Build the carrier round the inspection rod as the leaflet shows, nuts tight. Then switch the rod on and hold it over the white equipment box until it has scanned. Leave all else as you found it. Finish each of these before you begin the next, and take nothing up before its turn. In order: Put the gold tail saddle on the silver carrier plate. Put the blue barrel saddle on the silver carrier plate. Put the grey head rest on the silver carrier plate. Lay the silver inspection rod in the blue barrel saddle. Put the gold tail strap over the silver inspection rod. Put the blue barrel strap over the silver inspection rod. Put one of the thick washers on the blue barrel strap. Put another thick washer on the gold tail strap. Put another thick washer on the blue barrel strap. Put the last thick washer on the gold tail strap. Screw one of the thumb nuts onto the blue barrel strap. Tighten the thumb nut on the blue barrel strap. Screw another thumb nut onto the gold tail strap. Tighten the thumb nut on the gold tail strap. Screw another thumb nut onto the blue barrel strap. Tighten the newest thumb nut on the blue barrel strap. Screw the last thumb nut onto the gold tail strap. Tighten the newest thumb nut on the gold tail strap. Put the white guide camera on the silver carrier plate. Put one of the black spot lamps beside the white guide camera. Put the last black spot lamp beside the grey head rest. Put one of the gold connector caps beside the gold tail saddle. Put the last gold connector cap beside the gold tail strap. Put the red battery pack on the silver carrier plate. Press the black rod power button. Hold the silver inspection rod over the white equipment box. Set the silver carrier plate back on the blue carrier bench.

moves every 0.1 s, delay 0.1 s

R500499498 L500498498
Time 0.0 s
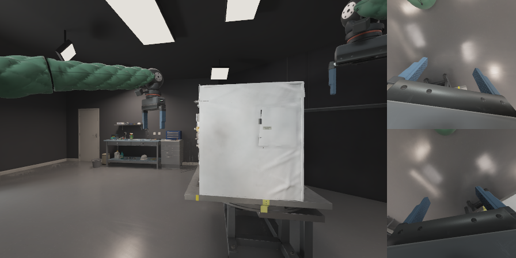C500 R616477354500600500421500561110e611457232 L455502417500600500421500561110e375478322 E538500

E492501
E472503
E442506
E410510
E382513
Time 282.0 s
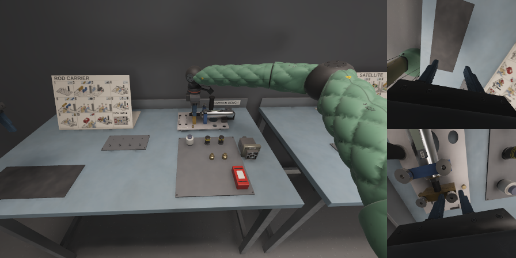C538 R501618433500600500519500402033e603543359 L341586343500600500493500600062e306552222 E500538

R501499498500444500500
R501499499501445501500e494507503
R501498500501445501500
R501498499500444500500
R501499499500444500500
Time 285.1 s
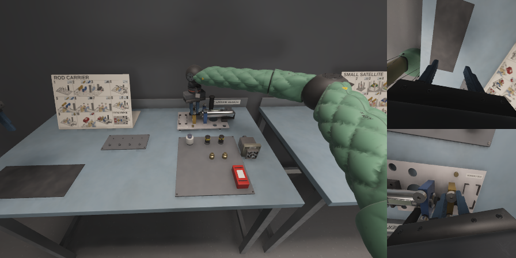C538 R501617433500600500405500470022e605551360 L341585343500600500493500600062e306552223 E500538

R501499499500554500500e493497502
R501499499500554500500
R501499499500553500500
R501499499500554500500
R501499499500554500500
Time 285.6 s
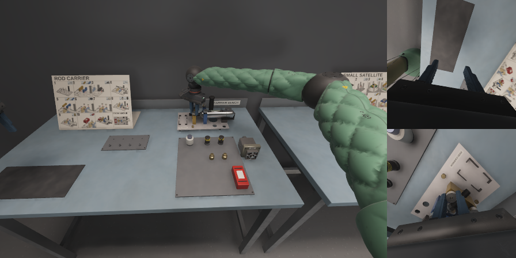C538 R501618433500600500424500566022e604551360 L341586343500600500493500600062e306552223 E500538

R501499499500552500500
R501499499500553500500
R501499499500553500500e491498503
R501499499500552500500
R501499499500554500500
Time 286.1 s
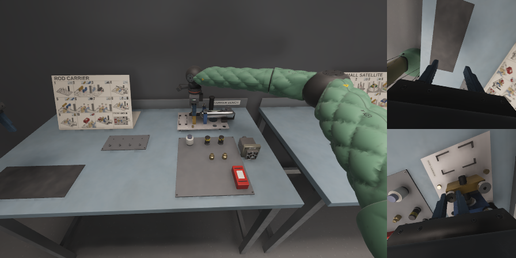C538 R501618433500600500514500599022e604549359 L341586343500600500493500600062e306552223 E500538

R501499499500554500500
R501499499500554500500
R501498499500554500500
R501498499500554500500e491499503
R501498499500554500500
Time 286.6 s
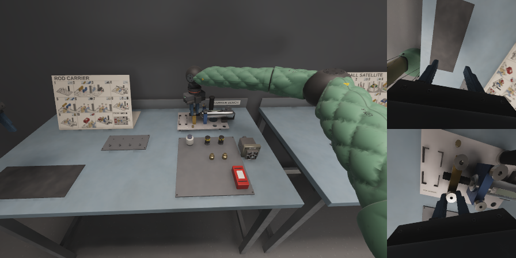C538 R501618433500600500592500540022e604548359 L341586343500600500493500600062e306552223 E500538

R501498499500549500500
R501498499500538500500
R501498499500496500500
hold
hold
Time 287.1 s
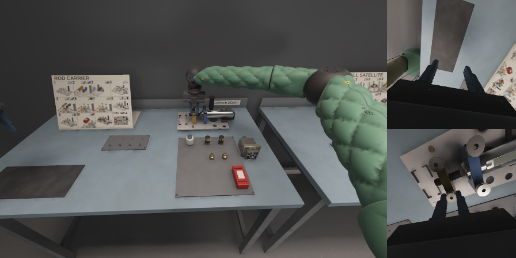C538 R501618433500600500600500496022e604547359 L341586343500600500493500600062e306552222 E500538

hold
hold
R501498498500521500500
R501498498500543500516
R501498499500537500500
hold
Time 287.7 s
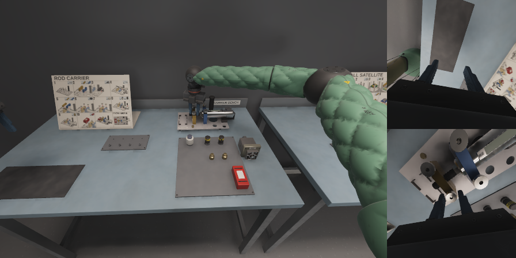C538 R501618432500600500592500460038e604547359 L341586343500600500493500600062e306552222 E500538

R501499499500503500500
hold
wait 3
R501497499
R501490498
R501482496500499501518
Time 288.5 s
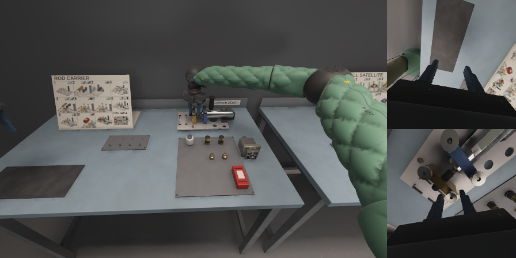C538 R501618432500600500589500455038e604546359 L341586343500600500493500600062e306552222 E500538

R500480492500488500500e497493500
R500484488501474500500e498494500
R499490485501463500500
R499496484500457500500
R498498482499456500500
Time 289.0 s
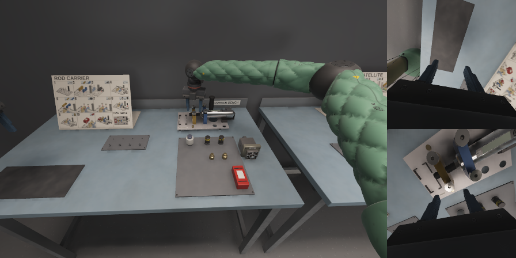C538 R500610428500600501599500488056e607542358 L341586343500600500493500600062e306552223 E500538

R499499481500456500500
R499499481500455500500
R499499481500456500500e499504501
R498499480500455500500e499504501
R498499481500455500500e499505501
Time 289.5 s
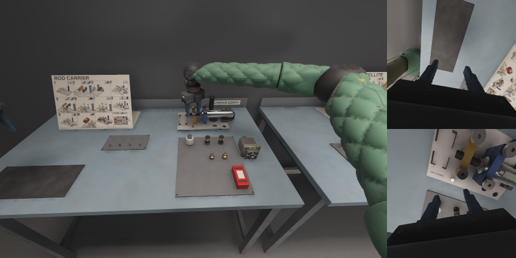C538 R499611419500600500575500566056e610544357 L341586343500600500493500600062e306552223 E500538

R498500481500455500500e499507501
R499500481500456500500e499506501
R499500480500455500500e499506501
R498499481500455500500e499506501
R498499481500455500500e498504501
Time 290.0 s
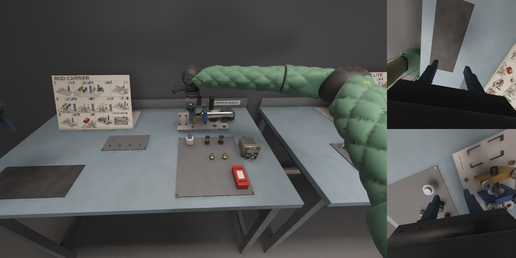C538 R498611409500600501500499600056e613545356 L341586343500600500493500600062e306552223 E500538

R498499481499456500500
R499499480499455500500
R499499481500456500500
R499500481500455500500
R498500481500455500500e496504502
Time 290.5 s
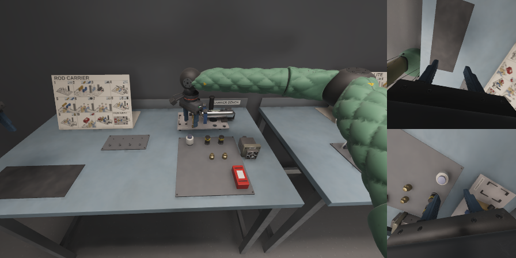C538 R496611399500600501425500566056e616546355 L341586343500600500493500600062e306552223 E500538

R498500482500457500500e496503502
R499501485500460500500e496504502
R500506488500471500500
R501510492500485500500
R501508496
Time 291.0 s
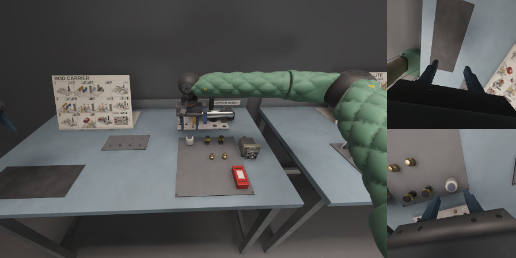C538 R495613391500600500400500498056e617548355 L341586343500600500493500600062e306552223 E500538

hold
R500499499500500500500
hold
R501499499
R502506500
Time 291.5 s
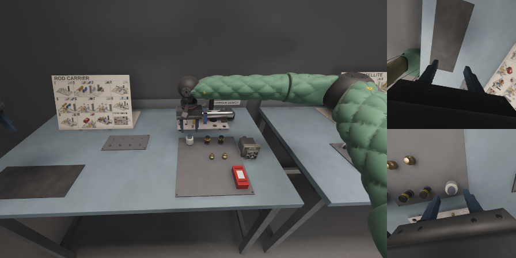C538 R495616390500600500400500494056e617549355 L341586343500600500493500600062e306552223 E500538

R502515501500501500500
R501521501
R501524501
R501522500
R501519499
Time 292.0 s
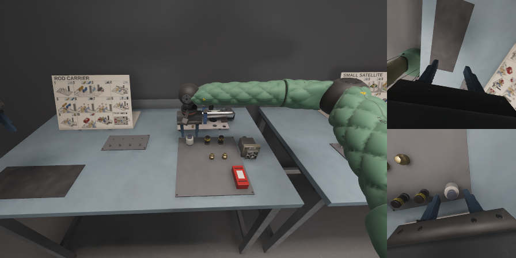C538 R495625391500600500400500495056e616554355 L341586343500600500493500600062e306552223 E500538

R501511499
hold
R501499499
R501499498500500500460
R501499499500500500460
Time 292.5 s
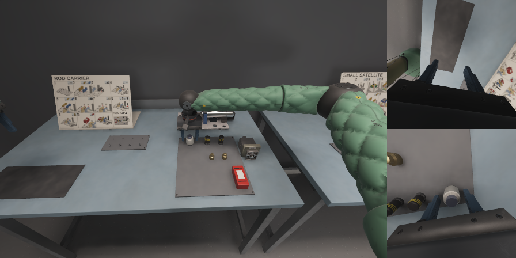C538 R495630391500600500400500495056e616557355 L341586343500600500493500600062e306552223 E500538

R501499499500500500460
R501498499500500500490
R501498499500500500490
R501498499500500500490
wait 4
R501489499
R502477500
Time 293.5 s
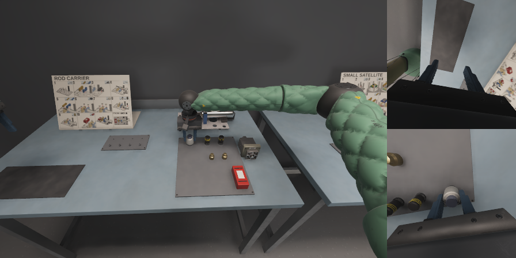C538 R495630391500600500400500495037e616557355 L341586343500600500493500600062e306552223 E500538

R507466506e502484499
R515462514e506483497
R526476524e510491495
R535492533e512498494
R538504536
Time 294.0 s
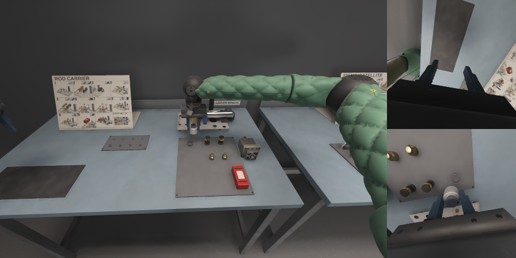C538 R502616397500600500400500495037e621550353 L341586343500600500493500600062e306552223 E500538

R538505537
R538506536
R537506536
R536506534
R533508531
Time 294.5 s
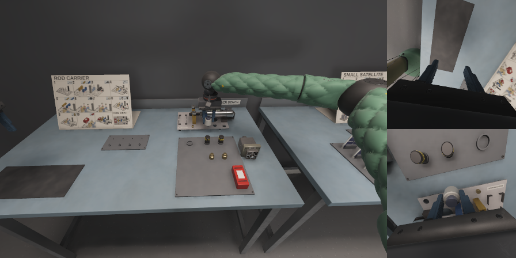C538 R521619417500600499400500495037e628552349 L341586343500600500493500600062e306552223 E500538

R521513520
R509516508
R503510502
R501501499
hold
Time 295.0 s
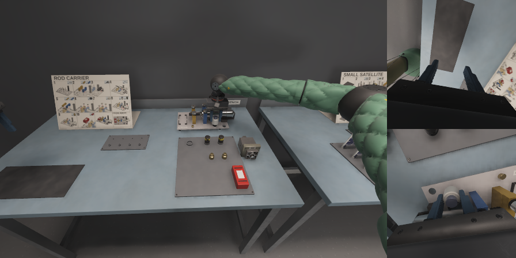C538 R531626427500600500400500495037e629556348 L341586343500600500493500600062e306552222 E500538

hold
hold
R501500500
R500502500
R500503499
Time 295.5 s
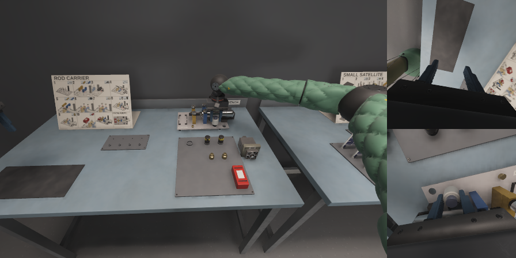C538 R531626427500600500400500495037e630556348 L341586343500600500493500600062e306552223 E500538

R501503498
R501503498
R501504499
R501504499
R501503499
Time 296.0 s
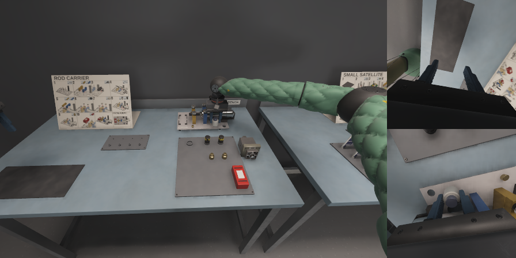C538 R531629427500600500400500495037e629558348 L341586343500600500493500600062e306552223 E500538

R501501499
hold
hold
R501502499e493501504
R501505499
R501508499
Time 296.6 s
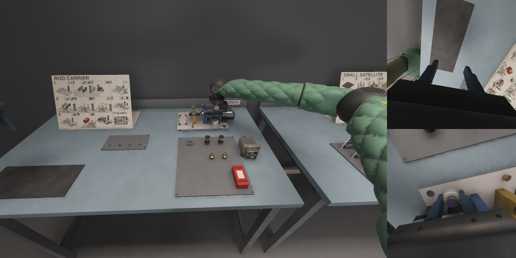C538 R531630427500600500400500495037e629558349 L341586343500600500493500600062e306552223 E500538

R501510499
hold
hold
R501504499
R501500499500500500513
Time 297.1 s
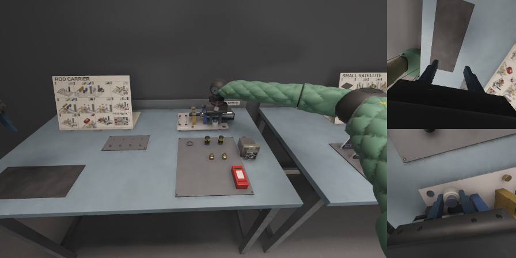C538 R531631428500600500400500495037e629559350 L341587344500600500493500600062e306552224 E500538

R501498499
hold
hold
hold
hold
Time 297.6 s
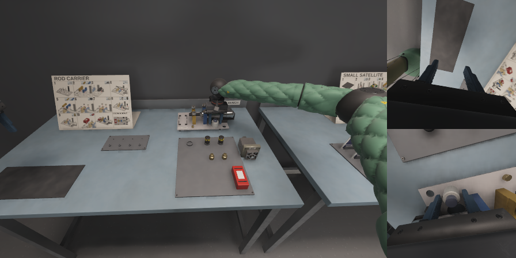C538 R531631427500600500400500495050e629558348 L341586343500600500493500600062e306552222 E500538

hold
hold
R501497499
R501490498
R500481496500500500494
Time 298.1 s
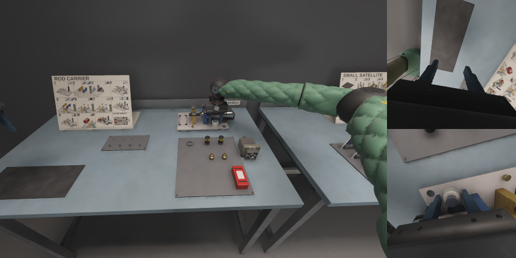C538 R531630427500600500400500495050e629558348 L341586343500600500493500600062e306552222 E500538

R496472488
R492469478
R488476466
R485487457e503495498
R483492455e501494499
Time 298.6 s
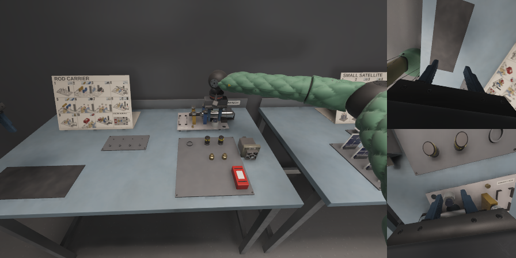C538 R526618416500600500400500495044e632553347 L341586343500600500493500600062e306552223 E500538

R482493454
R483494456
R485495460
R491502472
R496509486
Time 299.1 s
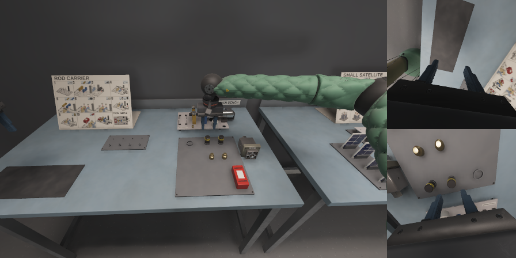C538 R517615393500600501400500494044e634549346 L341586343500600500493500600062e306552223 E500538

R499508494
hold
R501500499
R501499499
R501499499
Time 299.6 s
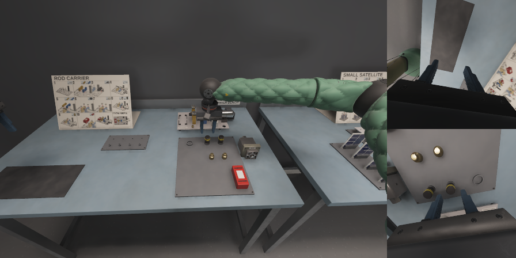C538 R517618391500600500400500495044e634551346 L341586343500600500493500600062e306552223 E500538

R502504499
R503511500
R503516500500500501500
R502518500
R502517499
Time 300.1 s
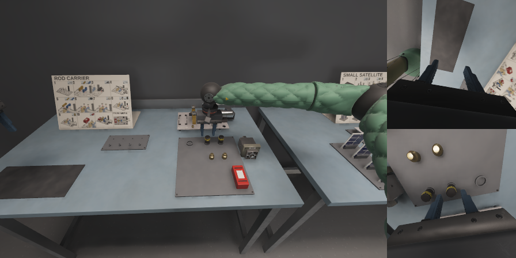C538 R517623392500600500400500495044e635554345 L341586343500600500493500600062e306552223 E500538

R501512499e494506504
R501505499e495500503
R501501499e495501503
hold
R501498499500500500460
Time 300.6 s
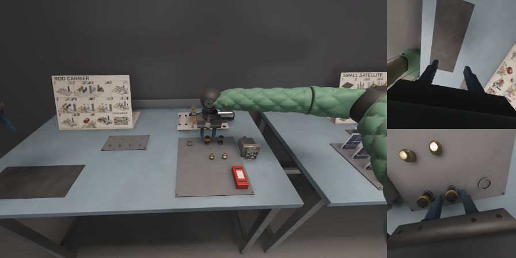C538 R518629392500600500400500495044e635556346 L341586343500600500493500600062e306551223 E500538

R501498499500500500460
R501499499500500500460
R501499499500500500467
hold
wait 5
R501490499
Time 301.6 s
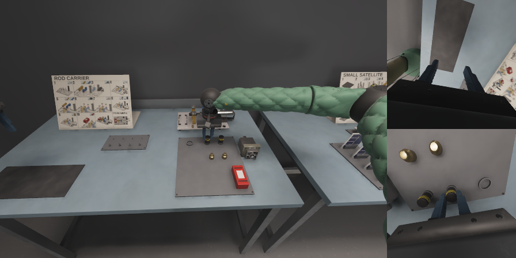C538 R518628392500600500400500495025e634556346 L341586343500600500493500600062e306552223 E500538

R501479500
R505468504
R510466509
R519474521
R527488532
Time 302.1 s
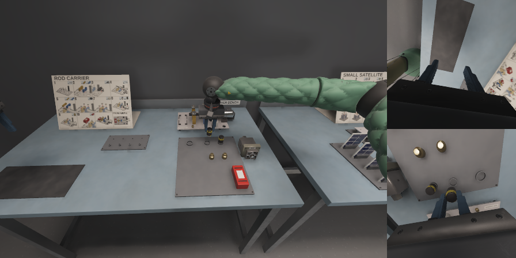C538 R520615395500600500400500494025e636551345 L341586343500600500493500600062e306552223 E500538

R530501536e503501498
R531506536
R532506537
R531506536
R528508533
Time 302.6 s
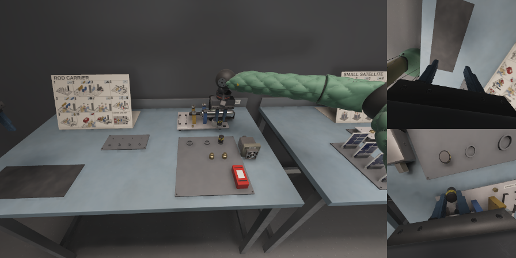C538 R536617415500600499400500495025e639550342 L341585343500600500493500600062e306552223 E500538

R524511529
R515513518
R507514507
R502508500
R501502498
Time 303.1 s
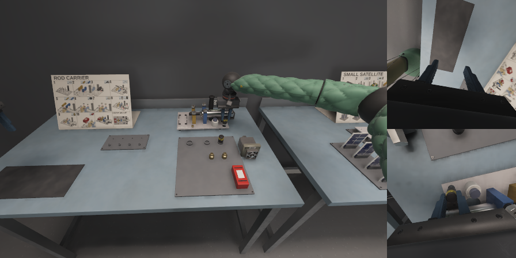C538 R545624426500600500400500495025e639555342 L341585343500600500493500600062e306552223 E500538

hold
hold
hold
R501501499
R500503499
R500503499501500500500
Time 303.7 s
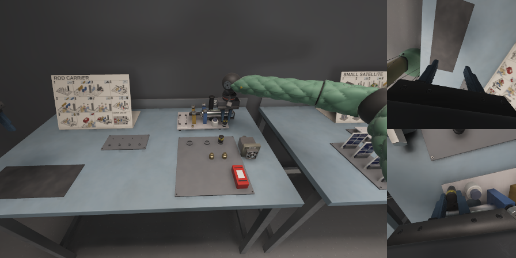C538 R545624426500600500400500495025e639555342 L341585343500600500493500600062e306552223 E500538

R501503499
R501503499
R501504499
R501503499
R501503499
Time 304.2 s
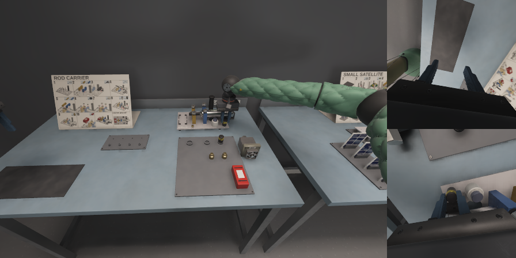C538 R544627426500600501400500495025e639556342 L341585343500600500493500600062e306552223 E500538

hold
hold
R501503499
R501506499
R501509499
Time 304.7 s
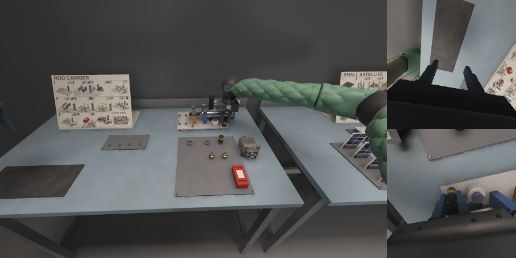C538 R545628426500600501400500495025e639557343 L341585343500600500493500600062e306552223 E500538

R501512499e494506504
Re493504505
hold
R501511498
hold
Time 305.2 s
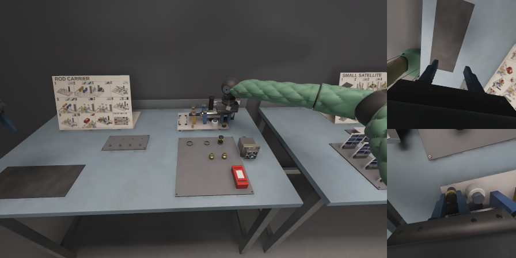C538 R545629427500600501400500495025e639557344 L341586344500600500493500600062e306552224 E500538

R501510498
R501504499
R501499499499500500510
R501498499
hold
hold
